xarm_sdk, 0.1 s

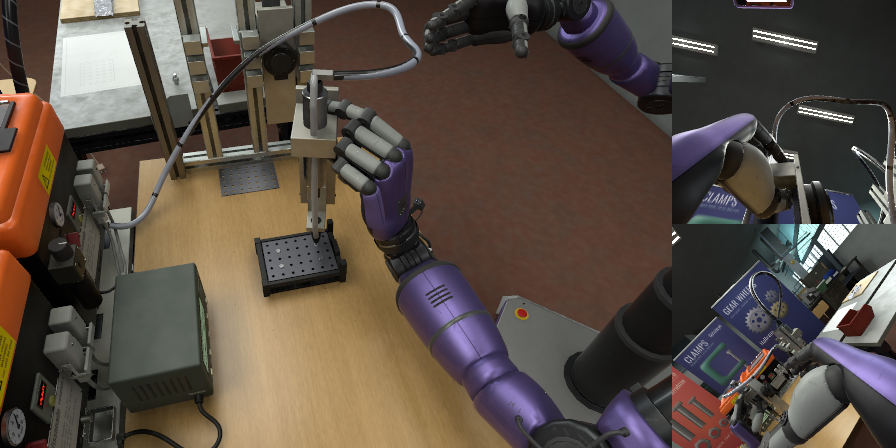R 669 -48 393, -7 99 -9, 100 7 0, 168, tips 26 -18 216, 37 182 218, 7 183 219, -22 184 213, -49 181 180. L 802 356 363, 92 -3 40, 39 -11 -91, 25, tips 9 -43 217, 28 -108 217, 11 -79 110, -18 -75 98, -39 -74 89. Camera 443 969 863, 32 -59 -74, -86 -51 3
right.set_servo_cartesian([669.0, -47.6, 393.2, 179.5, -84.9, 94.7])
right.set_gripper_position(850)
right.move_thumb(26.2, -18.4, 216.2)
right.move_index(36.9, 182.3, 218.3)
right.move_middle(7.0, 183.1, 219.3)
right.move_ring(-21.9, 183.8, 212.8)
right.move_little(-49.1, 180.7, 180.0)
left.set_servo_cartesian([802.2, 356.2, 363.5, -66.4, -5.1, -93.8])
left.set_gripper_position(125)
left.move_thumb(9.0, -42.8, 216.5)
left.move_index(28.2, -108.5, 216.6)
left.move_middle(11.0, -79.2, 109.9)
left.move_ring(-17.8, -75.1, 97.9)
left.move_little(-38.8, -73.8, 88.6)

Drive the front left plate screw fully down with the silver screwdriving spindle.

right.set_servo_cartesian([668.6, -48.0, 393.7, 178.6, -84.9, 95.6])
right.move_thumb(26.1, -18.4, 216.2)
right.move_middle(6.9, 183.1, 219.3)
right.move_ring(-22.0, 183.8, 212.8)
left.set_servo_cartesian([801.5, 355.3, 366.6, -65.6, -5.0, -95.8])
left.set_gripper_position(50)
left.move_thumb(28.4, -80.7, 207.7)
left.move_index(30.1, -93.0, 211.5)
left.move_middle(10.9, -79.3, 110.0)
left.move_ring(-18.3, -75.8, 98.0)
left.move_little(-38.0, -73.7, 88.6)
